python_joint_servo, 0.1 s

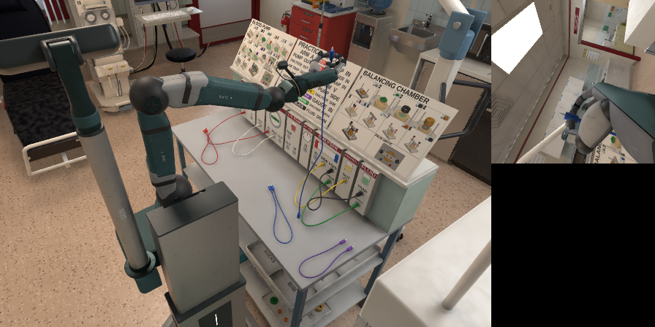R joints 100 -8 118 -37 110, -8 -545 1609, 44 -78 44, -85 -52 -7, 2, tips 18 33 107, 21 55 108, 6 45 63. Torso joints 772. Base. Camera -676 203 1978, 65 -42 -64, -54 -84 0
arm.servo_j([1.743, -0.146, 2.055, -0.654, 1.922])
arm.gripper.move(0.002)
arm.move_thumb(0.018, 0.033, 0.107)
arm.move_index(0.021, 0.055, 0.108)
arm.move_middle(0.006, 0.045, 0.063)
torso.move(0.772)
base.move(0.000, 0.000, 0.000)

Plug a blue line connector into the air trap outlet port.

arm.servo_j([1.744, -0.145, 2.055, -0.655, 1.922])
arm.gripper.move(0.000)
arm.move_thumb(0.019, 0.040, 0.103)
arm.move_index(0.021, 0.044, 0.101)
arm.move_middle(0.006, 0.045, 0.062)
